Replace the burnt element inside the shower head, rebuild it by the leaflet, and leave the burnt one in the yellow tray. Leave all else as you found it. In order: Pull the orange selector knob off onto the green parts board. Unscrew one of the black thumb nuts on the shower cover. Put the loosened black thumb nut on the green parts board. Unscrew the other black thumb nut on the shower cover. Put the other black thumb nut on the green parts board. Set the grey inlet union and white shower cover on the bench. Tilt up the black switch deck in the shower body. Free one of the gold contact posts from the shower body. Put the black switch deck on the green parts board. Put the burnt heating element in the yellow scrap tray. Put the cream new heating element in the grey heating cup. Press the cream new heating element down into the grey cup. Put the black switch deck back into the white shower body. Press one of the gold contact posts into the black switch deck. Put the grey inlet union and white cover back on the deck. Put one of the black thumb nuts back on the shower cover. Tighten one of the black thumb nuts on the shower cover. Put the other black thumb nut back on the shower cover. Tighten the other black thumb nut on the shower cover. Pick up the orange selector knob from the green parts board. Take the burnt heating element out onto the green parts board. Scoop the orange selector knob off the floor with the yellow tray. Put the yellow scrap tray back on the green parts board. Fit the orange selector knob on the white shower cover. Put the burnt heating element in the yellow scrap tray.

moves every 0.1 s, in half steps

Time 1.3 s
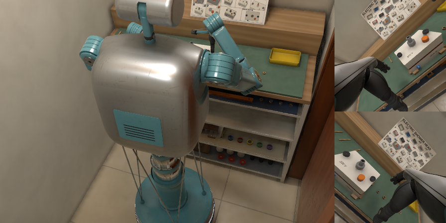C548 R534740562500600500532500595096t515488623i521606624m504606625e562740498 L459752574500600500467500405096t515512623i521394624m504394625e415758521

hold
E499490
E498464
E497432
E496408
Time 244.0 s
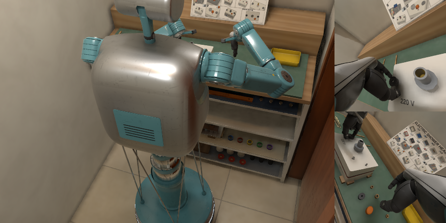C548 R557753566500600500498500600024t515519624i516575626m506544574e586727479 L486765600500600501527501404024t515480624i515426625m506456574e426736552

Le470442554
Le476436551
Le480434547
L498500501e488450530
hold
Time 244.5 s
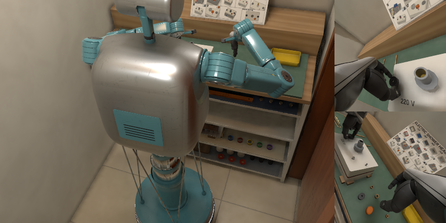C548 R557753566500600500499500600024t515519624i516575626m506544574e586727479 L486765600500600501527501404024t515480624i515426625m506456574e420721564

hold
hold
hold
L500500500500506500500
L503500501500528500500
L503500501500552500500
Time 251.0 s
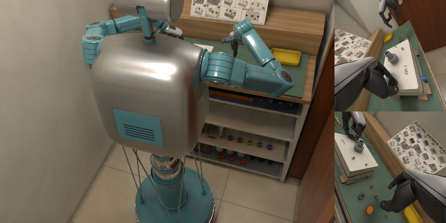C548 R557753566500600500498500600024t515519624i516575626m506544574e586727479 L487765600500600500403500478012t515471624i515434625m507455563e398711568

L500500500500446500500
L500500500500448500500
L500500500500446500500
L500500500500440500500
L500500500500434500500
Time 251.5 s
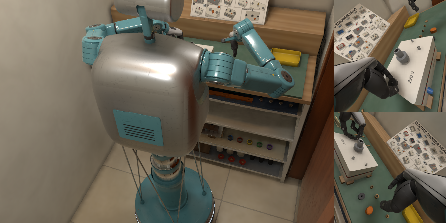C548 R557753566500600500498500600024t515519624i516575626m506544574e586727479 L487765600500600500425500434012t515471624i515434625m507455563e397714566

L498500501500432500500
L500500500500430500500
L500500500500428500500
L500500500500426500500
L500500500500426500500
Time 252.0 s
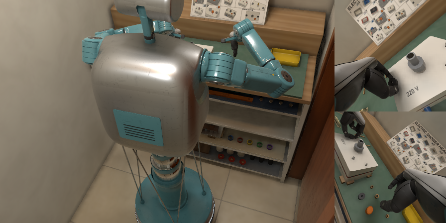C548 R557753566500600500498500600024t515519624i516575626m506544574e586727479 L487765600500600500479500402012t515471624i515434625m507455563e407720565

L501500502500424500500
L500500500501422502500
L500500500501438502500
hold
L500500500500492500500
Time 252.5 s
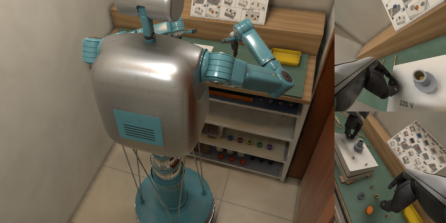C548 R557753566500600500498500600024t515519624i516575626m506544574e586727479 L487765600500600500527500404012t515471624i515434625m507455563e421723563

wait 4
L500498500
hold
hold
L500496500
hold
L500500500
hold
hold
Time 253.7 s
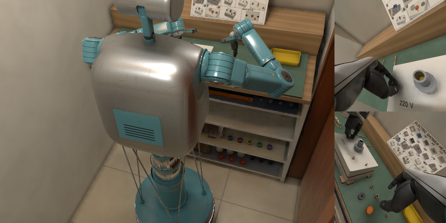C548 R557753566500600500498500600024t515519624i516575626m506544574e586727479 L487765600500600500527500404013t515472624i515433625m507455563e422723563

Lt502490498
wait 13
Lt501493498i501506498
Lt500498500i500502500
Lt500501500i500499500
Lt500501500i500499500
Lt500502500i500498500
Lt500502500i500498500
Lt500507500i500494500m500501502
Li500495500m500501506
Lm500502507
Lm500501507
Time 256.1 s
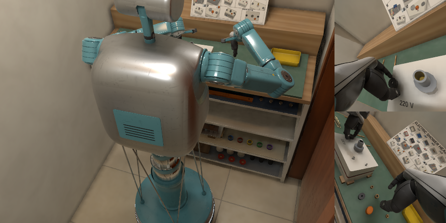C548 R557753566500600500498500600024t515519624i516575626m506544574e586727479 L487765600500600500527500404023t515480624i515427625m507457569e422723563

Lm499500506
hold
hold
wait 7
L500500500500506500500
L500500500500528500500
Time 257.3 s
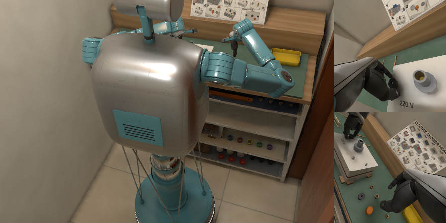C548 R557753566500600500498500600024t515519624i516575626m506544574e586727479 L487765600500600500526500403024t515480624i515426625m506457574e421723563

L498500501500552500500
L498500501500562500500
L497502499500564500500
L497500499500566500500
L498500501499566498500
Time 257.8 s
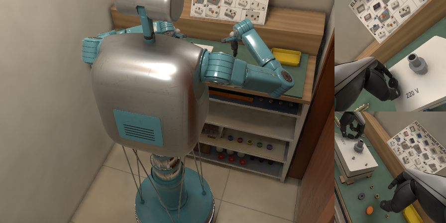C548 R557753566500600500498500600024t515519624i516575626m506544574e586727479 L487765600500600500474500403024t515480624i515426625m506457574e408722564

L499498503499564498500
L500500500499564498500
L500500500500558500500
L500500500500536500500
hold
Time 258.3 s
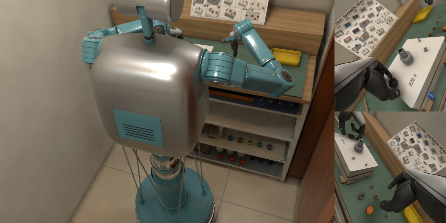C548 R557753566500600500498500600024t515519624i516575626m506544574e586727479 L487765600500600500431500428024t515480624i515426625m506457574e399718565

L501500502
hold
hold
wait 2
Lt500496500i500503500
Lt500495500i500505500
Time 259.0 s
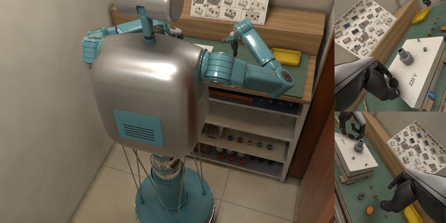C548 R557753566500600500498500600024t515519624i516575626m506544574e586727479 L487765600500600500430500428022t515479624i515427625m506457574e399718565

Lt500495500
Lt500496500i500505500
Lt500496500i500505500
Lt500496500
Lt500501500i500505500
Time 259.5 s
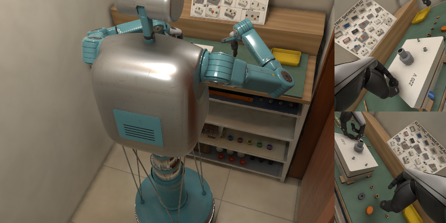C548 R557753566500600500498500600024t515519624i516575626m506544574e586727479 L487765600500600500430500428014t515474625i515434626m506457574e399718565

Lt500501500i500505500
L500500500t500497499i500503499
Lt501492498i501506498m500500499
Lt501488497i501509497m501500497
hold
Lm500500497
Lm500500497
Lm500500497
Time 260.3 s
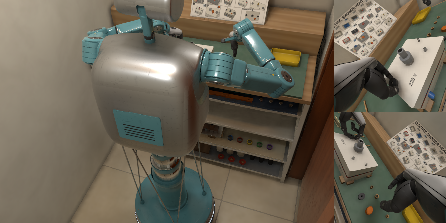C548 R557753566500600500498500600024t515519624i516575626m506544574e586727479 L487765600500600500430500428011t515472624i515435625m506457570e399718565

Lm500500497
hold
Lm500500497
hold
hold
Lm500499498
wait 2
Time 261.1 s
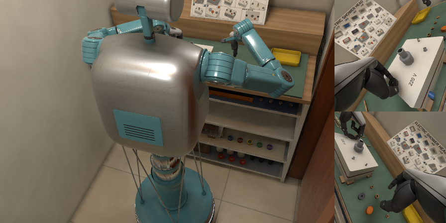C548 R557753566500600500498500600024t515519624i516575626m506544574e586727479 L487765600500600500430500428012t515472624i515435625m507456564e399718565

hold
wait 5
L500500500500494500500
L500500500500472500500
L500500500500450500500
L500500500500438500500
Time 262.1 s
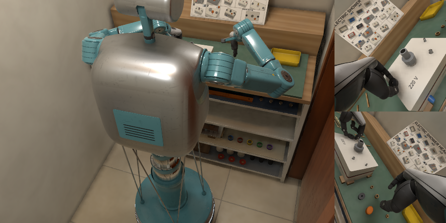C548 R557753566500600500498500600024t515519624i516575626m506544574e586727479 L487765600500600500445500417012t515472624i515435625m507456564e401720564

L500500500500434500500
L500500500500434500500
L500500500500436500500
L500498500501436502500
L500498500501436502500
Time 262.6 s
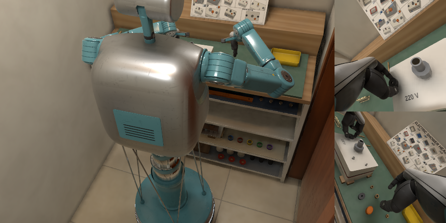C548 R557753566500600500498500600024t515519624i516575626m506544574e586727479 L487765600501600500500500400012t514472624i515435625m507456564e414725562

L500500500501440502500
L499500498500464500500
L499500498500486500500
hold
hold
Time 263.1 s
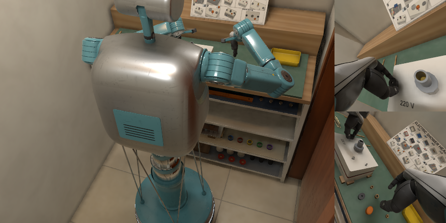C548 R557753566500600500498500600024t515519624i516575626m506544574e586727479 L487765600501600500528500404012t514472624i515435625m507456564e422726561

L500500500500500500500
hold
L500498500
hold
Lt502490498m500499499
L502496499
hold
L500500500
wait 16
L500500500t501493498i501507498
Lt500498500i500502500
Lt500501500i500499500
Lt500501500i500498500
Lt500502500i500498500
Lt500502500i500498500
Lt501506500i500494500m500501502
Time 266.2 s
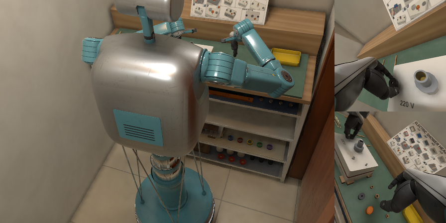C548 R557753566500600500498500600024t515519624i516575626m506544574e586727479 L487765600501600500528500404017t514475624i515432625m507455563e422726561

Lt501506500m500501506
Lm500502507
Li500498500m500501507
Lm500500506
hold
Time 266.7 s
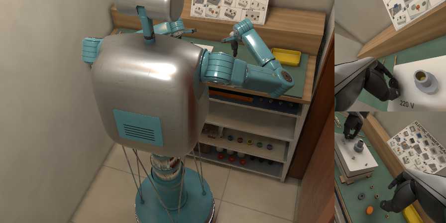C548 R557753566500600500498500600024t515519624i516575626m506544574e586727479 L487765600501600500528500404024t515480624i515426625m507457572e422726561

hold
hold
hold
Lm500500501
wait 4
L500500500500506500500
L500500500500528500500
L500500500500552500500
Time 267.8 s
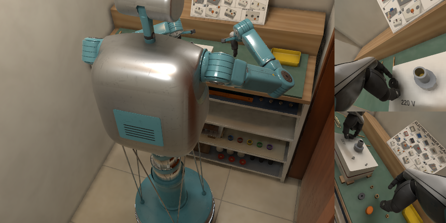C548 R557753566500600500498500600024t515519624i516575626m506544574e586727479 L487765600501600500515500401024t515480624i515426625m507456574e420726561

L500500500500564500500
L499500498500564500500
L499500498499564498500
L500500500499564498500
L499500503500564500500
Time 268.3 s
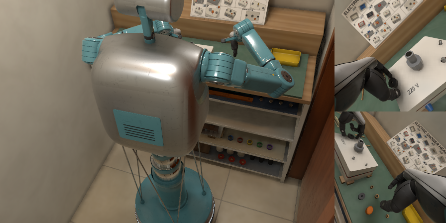C548 R557753566500600500498500600024t515519624i516575626m506544574e586727479 L487765600500600500458500409024t515480624i515426625m507456574e406724563

L500500500500564500500
L500500500499564498500
L501500502499562498500
L499498503500558500500
L498500501500556500500
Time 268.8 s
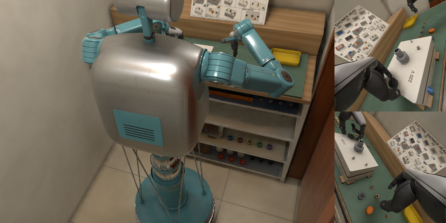C548 R557753566500600500498500600024t515519624i516575626m506544574e586727479 L487765600500600500417500444024t515480624i515426625m507456574e398719564

L500500500500554500500
L501500502500552500500
L501500502500552500500
L500500500500554500500
L500500500500558500500
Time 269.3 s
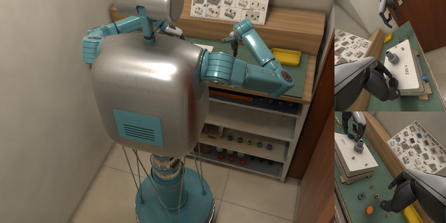C548 R557753566500600500498500600024t515519624i516575626m506544574e586727479 L487765600500600500401500489024t515480624i515426625m507456574e399716566

L500500500500562500500
L500500500500562500500
L501500497500542500500
L501500497500518500500
hold
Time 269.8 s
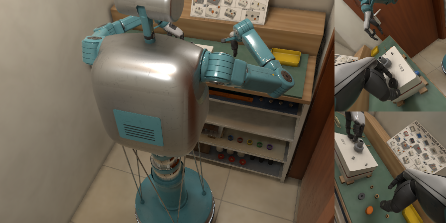C548 R557753566500600500498500600024t515519624i516575626m506544574e586727479 L487765600500600499403500524024t515480624i515426625m507456574e407715567

hold
hold
L498500501
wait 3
Lt500495500i500505500
hold
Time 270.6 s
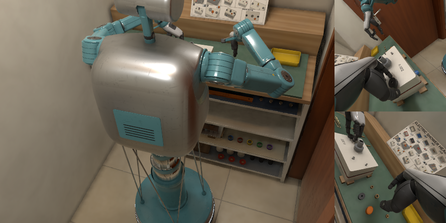C548 R557753566500600500498500600024t515519624i516575626m506544574e586727479 L487765600500600500403500524023t515480624i515427625m507456574e407715567

Li500505500
Lt500496500i500505500
Lt500497500i500505500
Lt500496500i500505500
Lt500496500i500501500
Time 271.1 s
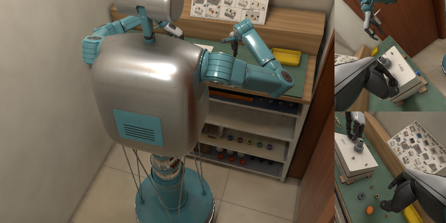C548 R557753566500600500498500600024t515519624i516575626m506544574e586727479 L487765600500600500403500524014t515474624i515433626m507456574e407715567

Lt500496500
Lt500498500i500505499
Lt500494499i501509498m500500498
Lt501491497i502513496m500500497
Li502512497
Lt501490497i502513497m500500497
Lm500500497
Lm500500497
